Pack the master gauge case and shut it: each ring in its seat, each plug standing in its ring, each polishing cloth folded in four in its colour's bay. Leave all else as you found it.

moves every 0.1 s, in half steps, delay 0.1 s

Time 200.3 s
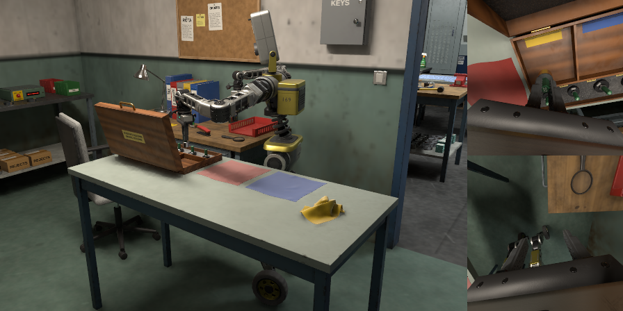C517 R515628903499600500552501585068e588570925 L439633751500600500464500593014e478587696

B508500422
B507500424
B507499428
B507499432
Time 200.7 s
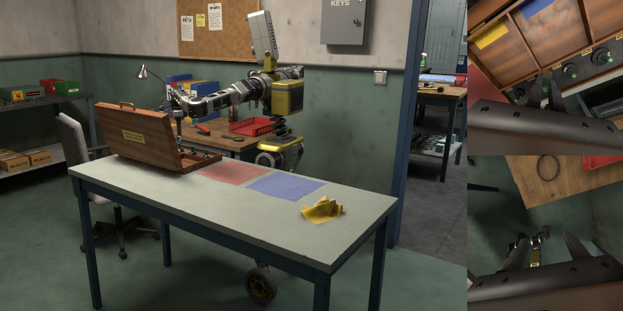C517 R536628912499600500569501573068e608570919 L430633780501600500484500599014e459587714

B506500438
B505500446
B504500454
R500500500 L500498497 B503500463
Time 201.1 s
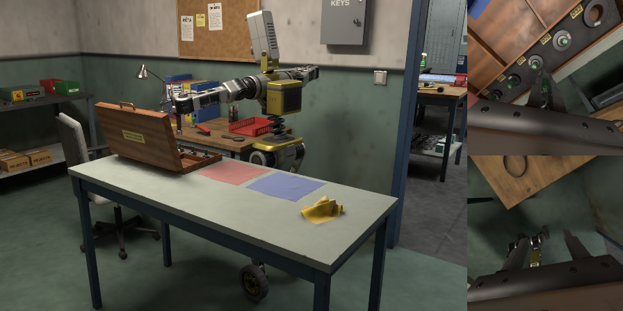C517 R558628916499600500582501557068e632570907 L427633809501600500505500600014e441587741

B503500473
R498500499 B502500483
R497500500 L500500497500498500500
R497500500
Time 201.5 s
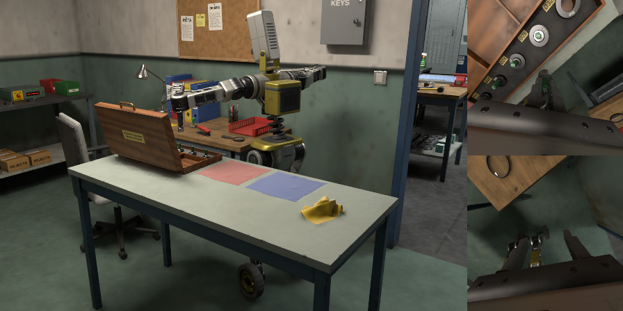C517 R566628917499600500586501550068e638570904 L427633820501600500512500599014e437586748

hold
hold
hold
L483498504
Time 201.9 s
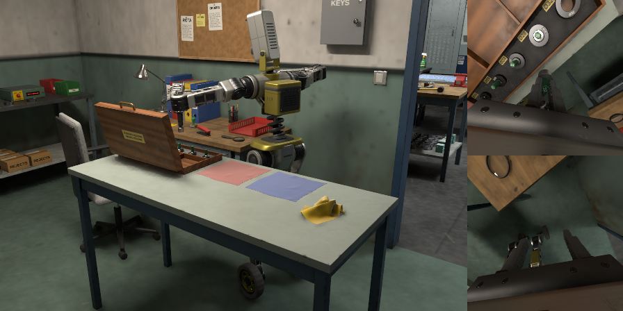C517 R566628917499600500586501551068e637570904 L427633819500600500511500599014e437586748

L464496508
L449498514500502500500
L439500516
L434502515
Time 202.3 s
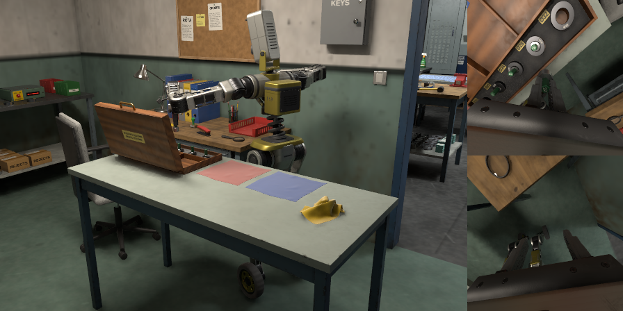C517 R566628917499600500586501551068e637570904 L419632821501600500512500599014e436589751

L434502515
L433502516500502503500
L432502515500504503500
L433502513
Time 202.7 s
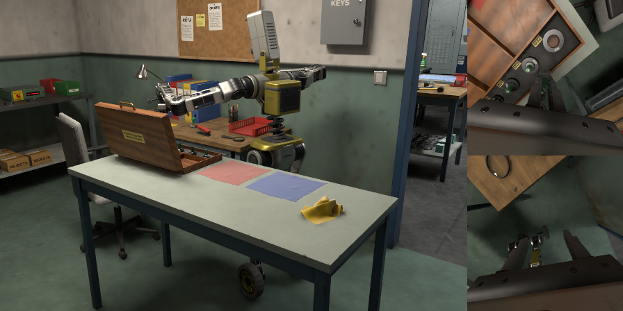C517 R566628917499600500586501551068e637570904 L402633825500600500513500599014e434594762

L436502513
L444512513
L457522510500502500500
L475528508
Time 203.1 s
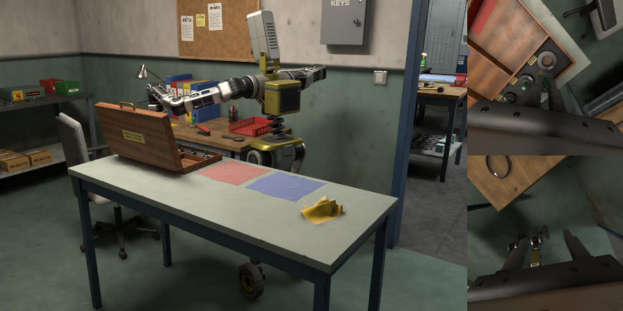C517 R566628917499600500586501551068e637570904 L390636827501600500514500599014e433595771

L489526504
L497516500
hold
hold
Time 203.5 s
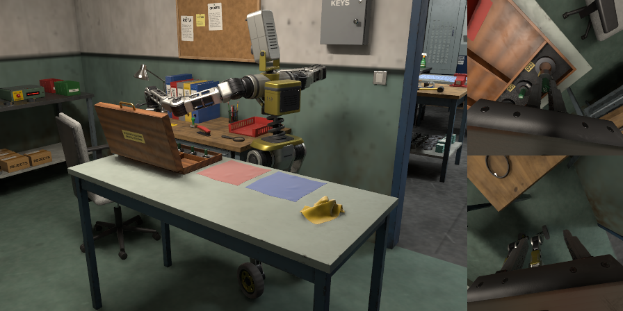C517 R566628917499600500586501551068e637570904 L388640828501600500515500599014e433596772

hold
L500506500
L499514502
L497522503
L496528505
